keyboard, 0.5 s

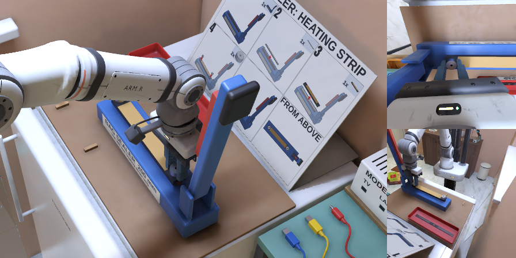R 22 976 746, 2 100 -3, -60 3 80, 25. Base. Camera 1077, 4 76 65, 100 -6 0

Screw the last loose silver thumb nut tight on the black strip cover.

> d1 w1 i1 e57 l2 x25
